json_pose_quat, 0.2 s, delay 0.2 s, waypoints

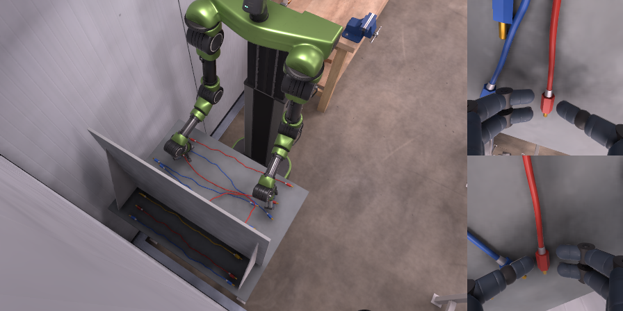R 360 -278 860, 1 -28 -96, 91 -39 12, 24, tips 0 -21 130, 12 21 131, -12 21 130. L 334 304 862, 5 27 -96, -97 -23 -12, 24, tips 0 21 129, 12 -20 130, -12 -20 131. Base. Camera 900 476 2692, -34 -25 -91, -54 84 -3
{"right": {"position": [0.360, -0.278, 0.860], "rotation": [0.120, 0.830, 0.539, -0.073], "gripper": 0.024, "thumb": [0.000, -0.021, 0.130], "index": [0.012, 0.021, 0.131], "middle": [-0.012, 0.021, 0.130]}, "left": {"position": [0.334, 0.304, 0.862], "rotation": [0.126, -0.782, 0.607, 0.064], "gripper": 0.024, "thumb": [0.000, 0.021, 0.129], "index": [0.012, -0.020, 0.130], "middle": [-0.012, -0.020, 0.131]}, "base": [0.000, 0.000, 0.000]}

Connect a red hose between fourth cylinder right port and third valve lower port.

{"right": {"position": [0.360, -0.278, 0.852], "rotation": [0.112, 0.830, 0.541, -0.078], "middle": [-0.012, 0.020, 0.131]}, "left": {"position": [0.334, 0.304, 0.851], "rotation": [0.120, -0.782, 0.608, 0.070], "gripper": 0.025, "thumb": [0.000, 0.023, 0.130], "middle": [-0.012, -0.020, 0.130]}, "base": [0.001, 0.000, -0.001]}
